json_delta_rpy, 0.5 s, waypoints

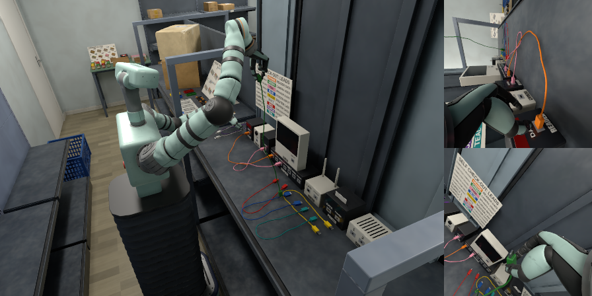R 475 -175 548, -1 -1 -100, 100 5 -1, 4, tips 15 27 104, 13 49 106, 6 38 52. L 584 270 89, 66 0 -75, 0 100 0, 14, tips 14 -20 104, 13 -58 106, 6 -36 62. Base. Camera -10 -1087 882, 27 80 -53, 93 -36 -7

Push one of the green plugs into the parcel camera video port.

{"right": {"position": {"x": 6.9, "y": 39.6, "z": -0.3}, "rotation": {"roll": 2.5, "pitch": -0.1, "yaw": -2.8}, "grip": 0.00, "thumb": {"thumb_x": -1.8, "thumb_y": 9.0, "thumb_z": -3.0}, "index": {"index_x": 1.3, "index_y": -9.9, "index_z": -2.9}}, "left": {"position": {"x": 0.3, "y": 0.2, "z": -0.1}, "grip": 0.18, "thumb": {"thumb_x": 0.2, "thumb_y": -0.2, "thumb_z": 0.0}, "index": {"index_x": -0.1, "index_y": 0.1, "index_z": 0.0}, "middle": {"middle_x": 0.0, "middle_y": 0.1, "middle_z": 0.0}}}
